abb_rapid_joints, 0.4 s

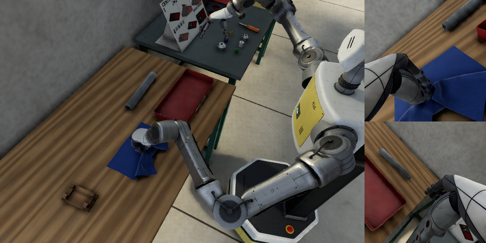R joints 46 87 -13 109 -98 87 -147, 539 -379 1068, 0 0 -100, 100 0 0, 104, tips 9 -10 133, 25 112 135, 7 113 135, -11 113 131. L joints 57 46 -48 97 51 -71 38, 751 181 858, -1 0 -100, -95 31 1, 0, tips 17 -42 134, 26 -55 136, 6 -55 135, -11 -51 131. Torso joints 606. Base. Camera 534 756 1803, 7 -62 -78, -98 -17 5
T_ROB_R: MoveAbsJ [46.0,86.8,-12.5,108.9,-97.9,87.4,-147.3], vmax, fine, tool0;
T_ROB_R: g_MoveTo 103.7;
T_ROB_R: Set_thumb [8.8,-9.9,133.1];
T_ROB_R: Set_index [24.9,112.2,134.9];
T_ROB_R: Set_middle [6.5,112.7,135.3];
T_ROB_R: Set_ring [-11.4,113.1,131.4];
T_ROB_L: MoveAbsJ [57.2,45.6,-48.3,96.9,50.6,-71.3,38.1], vmax, fine, tool0;
T_ROB_L: g_MoveTo 0.0;
T_ROB_L: Set_thumb [17.2,-42.3,134.3];
T_ROB_L: Set_index [25.5,-55.3,135.8];
T_ROB_L: Set_middle [6.3,-54.7,135.4];
T_ROB_L: Set_ring [-11.4,-51.3,131.2];
Set_torso [605.9];
Set_base [0.0,0.0,0.0];

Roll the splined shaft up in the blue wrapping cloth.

T_ROB_R: MoveAbsJ [46.0,86.8,-12.5,108.9,-97.8,87.4,-147.3], vmax, fine, tool0;
T_ROB_L: MoveAbsJ [56.9,43.7,-49.3,93.7,48.9,-69.1,37.2], vmax, fine, tool0;
T_ROB_L: Set_thumb [19.2,-61.2,127.1];
T_ROB_L: Set_index [22.6,-43.7,130.9];
T_ROB_L: Set_middle [5.9,-49.6,132.8];
T_ROB_L: Set_ring [-11.4,-51.5,130.8];
